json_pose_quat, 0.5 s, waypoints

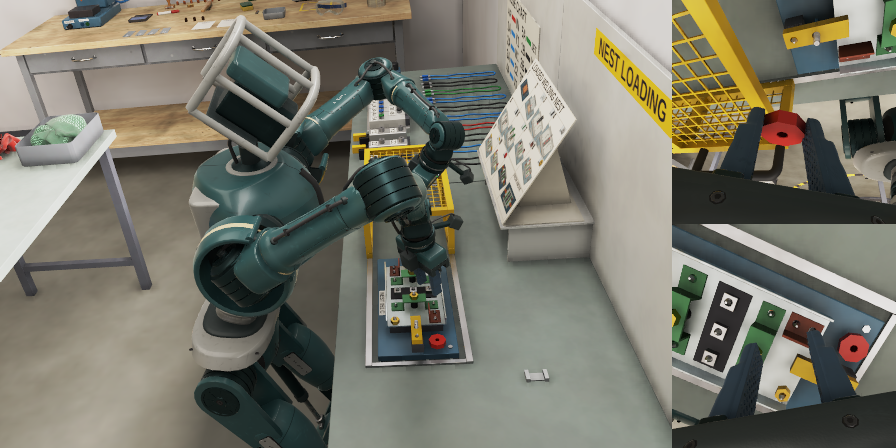R 362 17 120, 12 14 -98, 64 -76 -3, 38. L 325 242 194, -41 19 -89, -42 -91 -1, 32. Base. Camera 381 -1114 986, -15 84 -52, 99 11 -11
{"right": {"position": [0.362, 0.017, 0.120], "rotation": [0.047, -0.936, -0.340, -0.082], "gripper": 0.038}, "left": {"position": [0.325, 0.242, 0.194], "rotation": [0.053, -0.950, 0.208, 0.227], "gripper": 0.032}, "base": [0.000, 0.000, 0.000]}

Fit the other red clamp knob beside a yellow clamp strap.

{"right": {"position": [0.374, -0.056, 0.096], "rotation": [0.003, -0.982, -0.190, -0.002], "gripper": 0.041}, "left": {"position": [0.323, 0.219, 0.132], "rotation": [0.032, -0.964, 0.130, 0.230], "gripper": 0.000}}
